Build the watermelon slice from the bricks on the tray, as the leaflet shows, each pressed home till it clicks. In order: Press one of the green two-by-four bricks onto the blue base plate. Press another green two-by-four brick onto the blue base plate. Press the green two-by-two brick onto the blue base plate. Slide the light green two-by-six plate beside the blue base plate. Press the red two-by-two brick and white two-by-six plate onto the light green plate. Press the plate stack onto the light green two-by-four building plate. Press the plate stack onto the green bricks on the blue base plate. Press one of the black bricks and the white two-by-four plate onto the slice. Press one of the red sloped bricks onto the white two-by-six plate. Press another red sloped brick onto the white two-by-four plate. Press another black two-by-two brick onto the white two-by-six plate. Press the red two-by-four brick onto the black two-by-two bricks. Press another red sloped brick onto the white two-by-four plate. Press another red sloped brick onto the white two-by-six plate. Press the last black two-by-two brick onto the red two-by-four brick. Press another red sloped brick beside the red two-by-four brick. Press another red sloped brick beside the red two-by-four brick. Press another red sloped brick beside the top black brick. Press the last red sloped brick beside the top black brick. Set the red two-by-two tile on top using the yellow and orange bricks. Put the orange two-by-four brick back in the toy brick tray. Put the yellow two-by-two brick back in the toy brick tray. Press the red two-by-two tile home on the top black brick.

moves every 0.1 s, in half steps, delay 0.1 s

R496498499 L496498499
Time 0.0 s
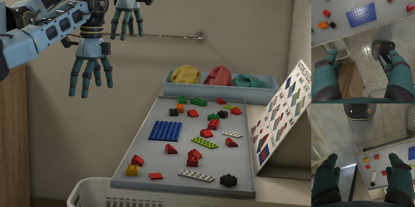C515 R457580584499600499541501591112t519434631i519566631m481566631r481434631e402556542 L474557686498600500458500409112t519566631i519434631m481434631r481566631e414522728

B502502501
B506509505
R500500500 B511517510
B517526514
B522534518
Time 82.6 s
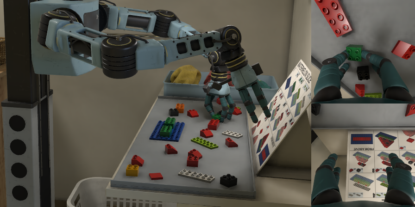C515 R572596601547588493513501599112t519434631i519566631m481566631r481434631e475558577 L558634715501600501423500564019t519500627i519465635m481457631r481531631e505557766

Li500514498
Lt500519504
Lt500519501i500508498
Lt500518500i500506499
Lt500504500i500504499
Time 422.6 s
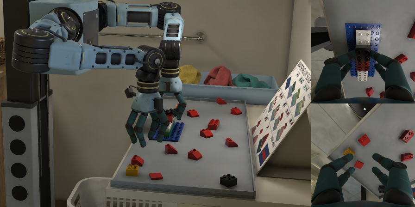C515 R494615588500600500574500568042t518470631i519529631m481530631r481471631e426552555 L511624676501600499599499486020t518518630i519482630m481464631r481536631e509549750

L498502502
hold
L498504502
L498506502
L498506502
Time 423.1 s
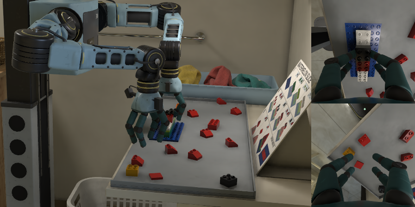C515 R494615588500600500574500568042t518470631i519529631m481530631r481471631e426552555 L511624676501600499599498485020t518518630i519482630m481464631r481536631e509549750

L498508502
L500510502
L500512502
L500514502
hold
hold
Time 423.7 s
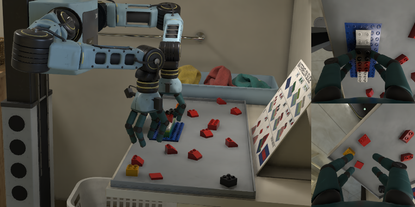C515 R494615588500600500574500568042t518470631i519529631m481530631r481471631e426553555 L510625675502600499599498485020t518518630i519482630m481464631r481536631e509549749

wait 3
L499508504t500487496i500521491
L499504504t500501500i500501500
L501502504t500502500i500498500m500498500r500502500
L498500502t500502500i500498500m500501500r500499500
L498498502m500503500r500497500
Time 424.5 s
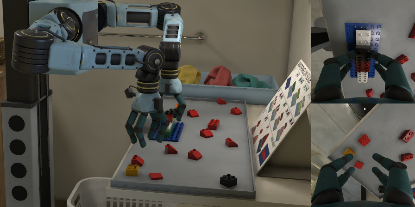C515 R494616588500600500574500568042t518470631i519529631m481530631r481471631e426553555 L511625676501600499599498485024t518520630i519480630m481463631r481537631e509549750

L498494502m500507500r500493500
L498494502m500508500r500492500
L498494502
L499496508i500502500
Re502504500 L500496514i500502499e499490508
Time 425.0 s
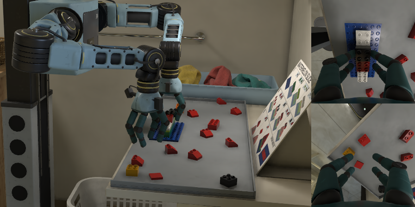C515 R494615588500600500573500568042t518470631i519529631m481530631r481471631e426552555 L511624676501600499599498485027t518521630i519478630m481470631r481530631e509549750

L501498524t500499499
L502498532500500502500i500503499
L503496538t500498499
L503496538500502502500
L502498532
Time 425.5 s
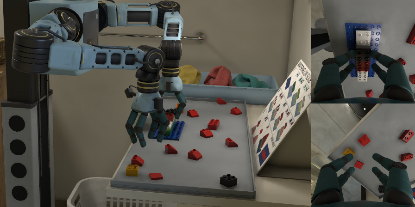C515 R494615588500600500574500568042t518470631i519529631m481530631r481471631e426553555 L511624680501600498599499485027t518521630i519478630m481471631r481529631e508547754

L501498526t500498500i500503499
hold
hold
Lt500497500i500504499
hold
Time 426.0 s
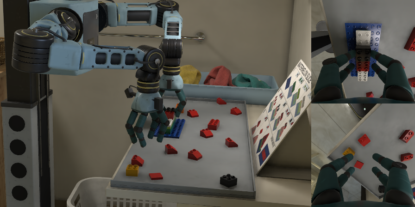C515 R494615588500600500574500568042t518470631i519529631m481530631r481471631e426553555 L512624685500600498599499484027t518521630i519478630m481471631r481529631e507547759

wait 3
Lt500498499
Lt501500500i500498501m500505500r500495500
Lt500501500
Li500498501m500506500r500495500
Lm500506500r500495500
Lm500506500r500495500
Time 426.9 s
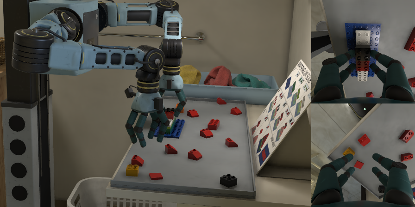C515 R494615588500600500574500568042t518470631i519529631m481530631r481471631e426553555 L512624685500600499599499485029t518522631i519476631m481476631r481525631e507547759

Lt500501500m500501500r500495500
Li500501500m500502499r500498499
Lt500497500i500506499m500508498r500494498
Lt500491498i500513496m500516495r500487495
Lt500483494i500526490m500528488r500474489
Lt500474488i500538479m500540477r500461478
L498500502t500473486i500540477m500542474r500459475
L498502502
L498504502
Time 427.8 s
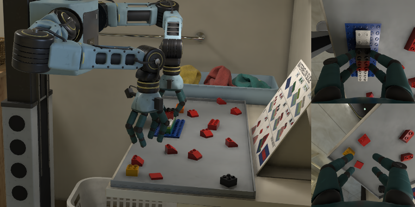C515 R494615588500600500574500568042t518470631i519529631m481530631r481471631e426553555 L512624685500600498599499485024t518519630i519479630m481479631r481520631e507547759

L498506502
L498510502
L498512502
L498516500
L498520500
L498522502
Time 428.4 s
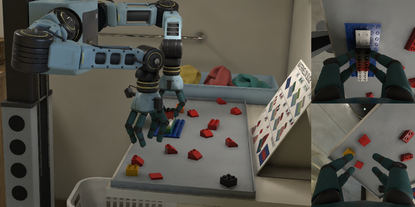C515 R494615588500600500574500568042t518470631i519529631m481530631r481471631e426553555 L512624685500600498599499485024t518519630i519479630m481479631r481520630e507547759

L498526502
L498528502
L498532502
L500534502
L500536502
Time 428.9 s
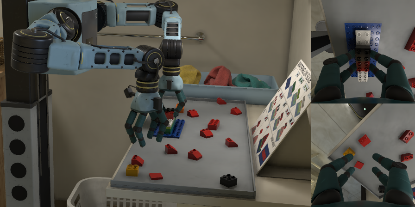C515 R494615588500600500574500568042t518470631i519529631m481530631r481471631e426553555 L512624685501600498599499485024t518519629i519479630m481479630r481520630e507548759

hold
L500536502
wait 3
L500528502
L500522502
L500516502
L500510500
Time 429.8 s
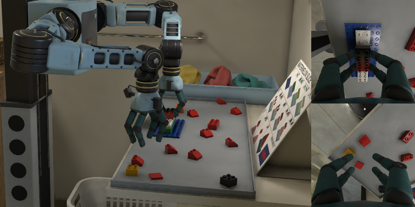C515 R494615588500600500574500568042t518470631i519529631m481530631r481471631e426553555 L512624685501600498599499485024t518519629i519479630m481479630r481520630e507548759

L500506498
L499504494
L498504486
L497504478500500500500
L494504471
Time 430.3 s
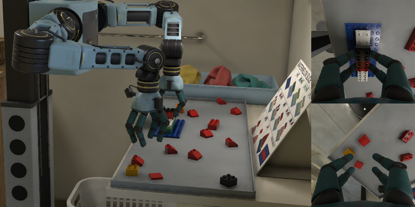C515 R494615588500600500573500568042t518470631i519529631m481530631r481471631e426553555 L512624684500600498599500485024t518519629i519479630m481479630r481520630e508548758

L492504467
L492504467
L492504469
L493504475
L495504480
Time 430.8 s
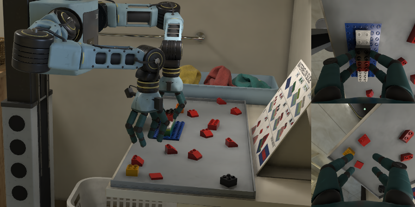C515 R494615588500600500574500568042t518470631i519529631m481530631r481471631e426553555 L511624678500600498599500485024t518519629i519479630m481479630r481520630e509548752

L496504486
hold
hold
hold
hold
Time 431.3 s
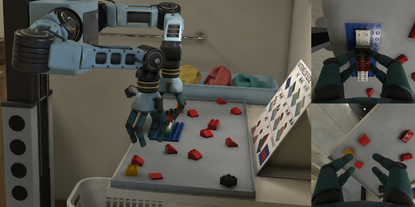C515 R494615588500600500574500568042t518470631i519529631m481530631r481471631e426553555 L511624676500600498599500485025t518520629i519479630m481479631r481520630e509549750

L498502498t500487495i500522491m500523491r500478491
Lt500499500i500499500m500499500r500499500
Lt500502500i500498500m500498500r500502500
L496500499t500504500i500496500m500496500r500504500
Lt500508501i500493500m500493500r500509500
Lt500510501i500492500m500492500r500510500
L498496502t500507501i500494500m500494500r500507500
hold
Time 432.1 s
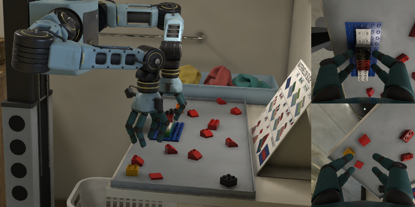C515 R494615588500600500574500568042t518470631i519529631m481530631r481471631e426553555 L510624675500600499599500485042t518529630i519471631m481471631r481529630e509549750

Lt500501501r500501501
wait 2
L499498506
L500498514
L503498526
L504500534
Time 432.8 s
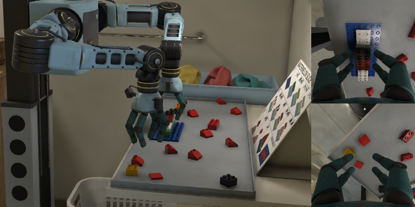C515 R494615588500600500574500568042t518470631i519529631m481530631r481471631e426553555 L511624676500600498599500485046t518531631i519469631m481469631r481531631e509548750

L503500540
L503500540
L502500534
L503500526
L502500516
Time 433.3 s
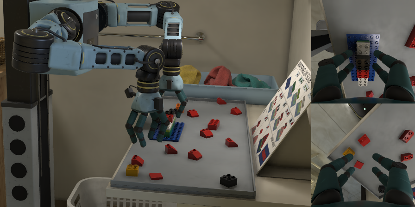C515 R494615588500600500574500568042t518470631i519529631m481530631r481471631e426553555 L512624683500600498599500485046t518531631i519469631m481469631r481531631e508548757

hold
hold
hold
Lt500495500i500504501m500504501r500495500
hold
Lt500495500i500504501m500505501r500495500
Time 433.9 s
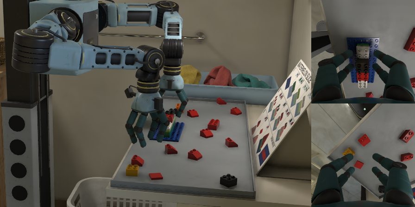C515 R494615588500600500574500568042t518470631i519529631m481530631r481471631e426553555 L512624685500600498599500485045t518530631i519469631m481469631r481531631e507548759

Lt500495500i500505500m500505500r500494500
Lt500495500i500506500m500506500r500494500
Lt500495500i500506500m500506500r500494500
Lt500495500i500506500m500506500r500494500
Lt500495500i500506500m500501500r500494500
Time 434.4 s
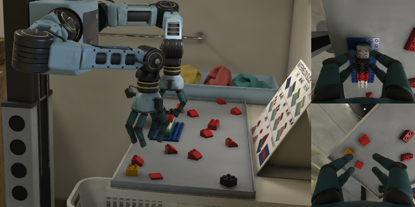C515 R494615588500600500574500568042t518470631i519529631m481530631r481471631e426553555 L512624685500600498599500485030t518522631i519476631m481476632r481523631e507548759

Lt500495500i500506500r500499500
Lt500495500i500506500m500500499
Lt500495500i500506500r500500499
Lt500495500i500506500
Lt500495500i500506500
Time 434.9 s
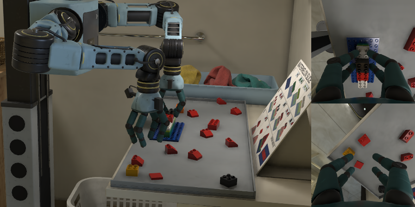C515 R494615588500600500574500568042t518470631i519529631m481530631r481471631e426553555 L512624685500600498599500485014t518515631i519485631m481476632r481522632e507548759

Lt500495500i500506500
Lt500495500i500501500
Lt500498499i500504498m500503499r500496499
Lt500495498i500509496m500509498r500491498
Lt500493497i500513495m500512497r500489497
Lt500493497
hold
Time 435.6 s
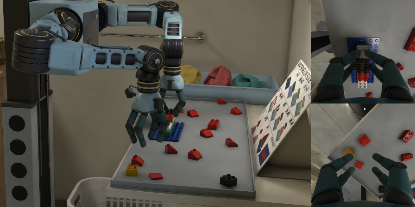C515 R494615588500600500574500568042t518470631i519529631m481530631r481471631e426553555 L512624685500600499599500485007t518511631i519488632m481478631r481520631e507548759

Li500512495
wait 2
Lt500486493i500522489m500521492r500480492
Lt500477487i500535478m500534483r500466482
Lt500472482i500541469m500541476r500459475
L498502502
L498504502i500542468m500541475r500460475
L498506502
L498510502
L498514502
L498516502
L498520502
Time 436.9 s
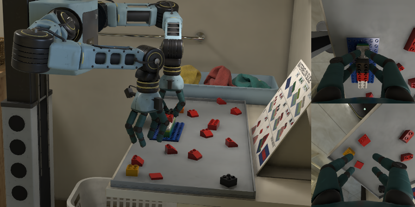C515 R494615588500600500574500568042t518470631i519529631m481530631r481471631e426553555 L512624685500600499599500485007t518511631i519488632m481478631r481519631e507548759

L498522502
L498524502
L498526502
L498528502
L498532502
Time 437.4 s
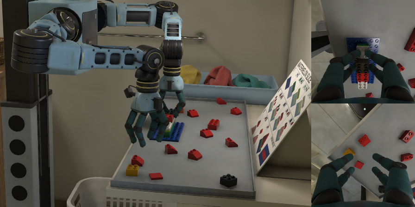C515 R494615588500600500574500568042t518470631i519529631m481530631r481471631e426553555 L512625685500600498599499485007t518511631i519488632m481479631r481519631e507548759

L498534502
L498534502
hold
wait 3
L498526502e501504496
L498520502
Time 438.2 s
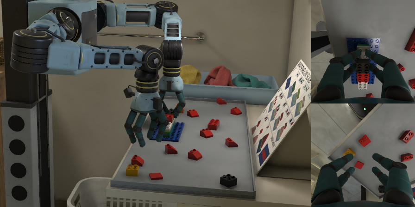C515 R494615588500600500574500568042t518470631i519529631m481530631r481471631e426553555 L512625685500600499599499485007t518512631i519489631m481480630r481520631e508549758

L498512502
L498506502
L498504502
hold
hold
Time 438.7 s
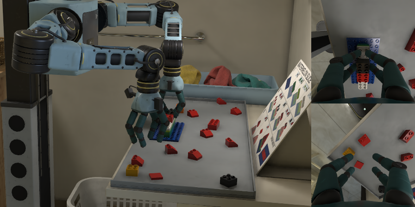C515 R494615588500600500574500568042t518470631i519529631m481530631r481471631e426553555 L512625685500600498599500485007t518512631i519488631m481480630r481520631e507548759

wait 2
Lt500484493i500523488m500522492r500477491
L498502502t500499500i500499500m500499500r500499500
Lt500502500i500498500m500498500r500502500
Lt500505500i500495500m500496500r500504500
L498500502t500515500i500484500m500490500r500510500
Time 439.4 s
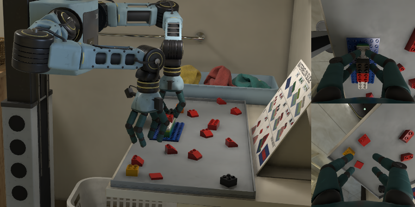C515 R494615588500600500574500568042t518470631i519529631m481530631r481471631e426553555 L512625685500600498599500485008t518512631i519488631m481477630r481522631e507548759

L498498502t500520499i500476499m500482500r500517499
L498492500t500515500i500480499m500487501r500512500
L498486500t500507500i500491500m500496501r500503500
L498478502i500499500m500504500r500496500
L498476502m500506500
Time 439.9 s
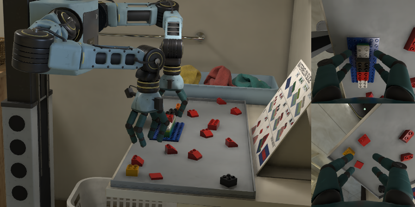C515 R494615588500600500574500568042t518470631i519529631m481530631r481471631e426553555 L512623685500600498599500485049t518531631i519467631m481464631r481535631e507547759

L498482502i500502500r500497500
hold
hold
hold
hold
R499502504500494500500t500498500i500502500m500501500r500498500 L506488511500508500500
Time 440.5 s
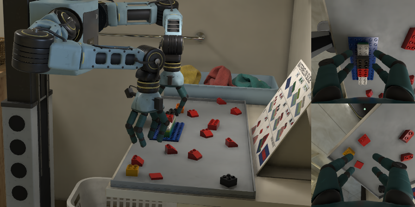C515 R494615588500600500574500568042t518470631i519529631m481530631r481471631e426553555 L512621685500600499599500485047t518531631i519469631m481469631r481531631e507546759

R499504508500486500500 L513476520500518500500
R498508512500474500500 L525468533500530500500
R498512514498464500500m500501500 L534470542500538500500
R498514516498458500500 L541480547500546500500
R498516518500454500500 L547488548500548500500
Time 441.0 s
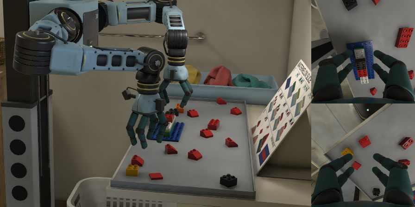C515 R494617589499600500562500578045t518469631i519530631m481530631r481469631e427554555 L516616690500600498595500468047t518531631i519469631m481469631r481531631e506544764

R498518518500454500500 L549496548500548500500
R498520518500454500500 L550500546500548500500
R499522520500454500500 L548504546500550500500
R497526521500456500500 L548504546500550498500
R496530519500462500500 L548504546500550498500
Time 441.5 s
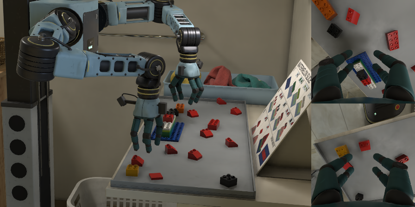C515 R495621593499600500533500594046t518469631i519530631m481531631r481469631e429557556 L527615700498600498577500436047t518531631i519469631m481469631r481531631e503544770

R496532515500472500500 L548504546500550498500
R497522508500482498500 L548504544502550500500
L548504544502548500500
L548504544500548498500
R496500503500500500500 L548504544500548498500
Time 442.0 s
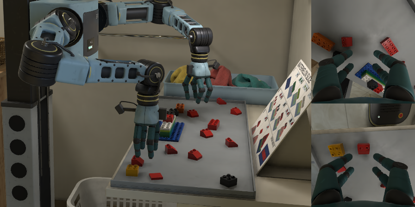C515 R495626595500600500517500599046t518469631i519530631m481531631r481469631e430560556 L537616709498600499550500413047t518531631i519469631m481469631r481531631e501545774

L548504546500550498500
L548504546500550498500
L548504546500550500500
L548504544500550500500
L548504544500550498500
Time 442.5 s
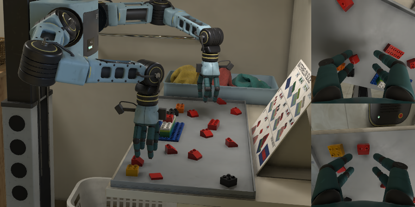C515 R494626595500600500517500599046t518469631i519530631m481531631r481469631e430560556 L548617719498600499516500401047t518531631i519469631m481469631r481531631e500547776

L550504544500548498500
L550504544500548498500
L550504544500550498500
L548504544500550498500
L548504544502550498500
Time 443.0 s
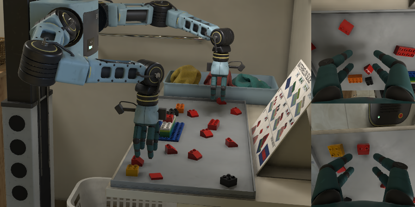C515 R494626595500600500517500599046t518469631i519530631m481531631r481469631e430560556 L559618728498600500480499402047t518531631i519469631m481469631r481531631e501549775

L546508544502548498500
L546516542502550498500
L546528540500550498500
L543536537500548498500
L536536530500540498500
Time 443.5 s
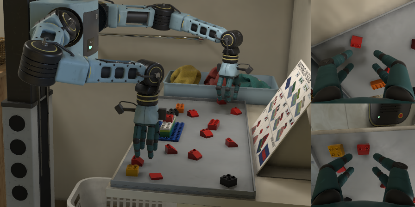C515 R494626595500600500517500599046t518469631i519530631m481531631r481469631e430560556 L570622737498600500447499415047t518531631i519469631m481469631r481531631e503551771

L525532523500532498500
L514520514502520498500
hold
hold
L498500500500500500500
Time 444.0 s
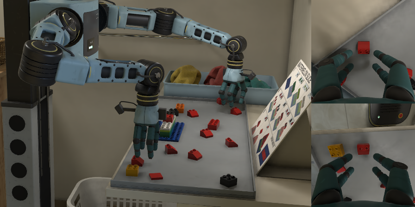C515 R494626595500600500517500599046t518469631i519530631m481531631r481469631e430560556 L575627741499600501433500426047t518531631i519469631m481469631r481531631e505555766

hold
hold
hold
R496504501
R494508503500498500500
R492518503
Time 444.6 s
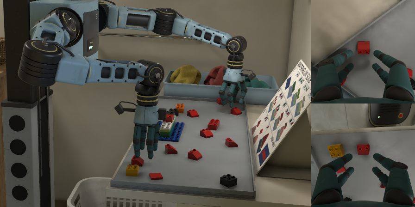C515 R494627595500600500517500599046t518469631i519530631m481531631r481469631e430560556 L575627741498600501433500426047t518531631i519469631m481469631r481531631e505555766

R490524503500496500500
R490530503
R492530503
R494526503
R496518501
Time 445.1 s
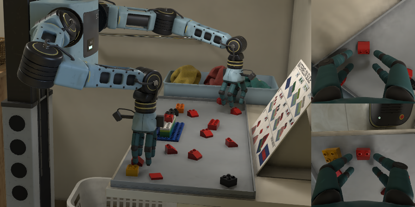C515 R493632596499600500515500599046t518469631i519530631m481531631r481469631e430561556 L575627741498600501433500426047t518531631i519469631m481469631r481531631e505555766

R498510500
hold
hold
hold
Rt500505500i500496500m500495500r500505500
hold
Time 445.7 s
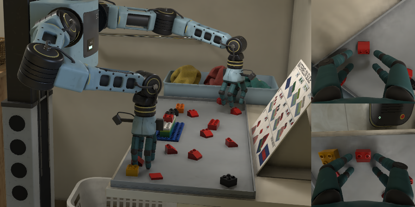C515 R493634596499600500515500599045t518469631i519530631m481531631r481469631e430562556 L575627741498600501433500426047t518531631i519469631m481469631r481531631e505555766

Ri500496500m500495500r500505500
Rt500505500i500496500m500495500r500505500
Rt500504500i500496500m500495500r500505500
Rt500504500i500496500m500495500r500505500
Rt500504500i500496500m500495500r500505500
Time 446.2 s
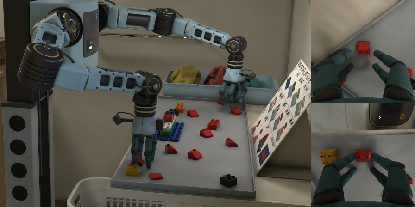C515 R493634596499600500515500599032t518476631i519525631m481523631r481476631e430562556 L575627741498600501433500426047t518531631i519469631m481469631r481531631e505555766

Rt500504500i500496500m500495500r500505500
Rt500499500i500501500m500495500r500505500
Rt500499500m500495500r500505500
Rm500495500r500505500
Rm500495500r500505500
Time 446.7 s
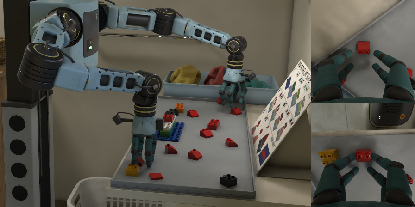C515 R493634596499600500515500599031t518477631i519524631m481517631r481483631e430562556 L575627741498600501433500426047t518531631i519469631m481469631r481531631e505555766

Rm500495500r500505500
Rm500495500r500505500
Rm500495500r500505500
Rm500495500r500505500
Rm500495500r500505500
